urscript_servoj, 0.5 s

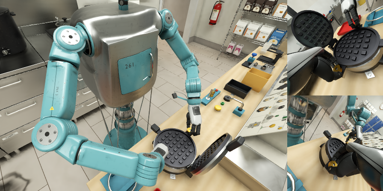R joints 51 38 -60 82 96 -71 -74, 440 -155 891, -1 6 -100, -20 98 6, 20, tips 17 29 124, 21 63 124, 4 64 125. L joints 33 32 -55 111 25 -63 27, 444 80 890, 5 -3 -100, -83 55 -6, 22, tips 14 -27 124, 21 -64 125, 4 -65 125. Torso joints 379. Base. Camera 578 -392 1495, -53 52 -67, 68 73 4
servoj([0.8873, 0.6656, -1.0387, 1.4263, 1.6812, -1.2460, -1.2947]) # right
rq_move(202) # right
set_thumb([0.017, 0.029, 0.124]) # right
set_index([0.021, 0.063, 0.124]) # right
set_middle([0.004, 0.064, 0.125]) # right
servoj([0.5813, 0.5610, -0.9556, 1.9339, 0.4305, -1.1007, 0.4750]) # left
rq_move(196) # left
set_thumb([0.014, -0.027, 0.124]) # left
set_index([0.021, -0.064, 0.125]) # left
set_middle([0.004, -0.065, 0.125]) # left
set_torso([0.379])
set_base([0.000, 0.000, 0.0000])

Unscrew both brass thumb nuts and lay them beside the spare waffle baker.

servoj([1.1664, 0.2605, -1.3028, 0.8208, 1.6653, -1.8430, -2.2955]) # right
rq_move(238) # right
set_thumb([0.013, 0.035, 0.122]) # right
set_index([0.021, 0.059, 0.123]) # right
set_middle([0.004, 0.060, 0.124]) # right
servoj([0.4564, 0.1155, -0.8849, 1.7830, -0.3440, -1.7806, 1.2695]) # left
rq_move(235) # left
set_thumb([0.017, -0.040, 0.122]) # left
set_index([0.021, -0.059, 0.124]) # left
set_middle([0.005, -0.061, 0.124]) # left
set_torso([0.381])
set_base([0.000, 0.000, 0.0002])
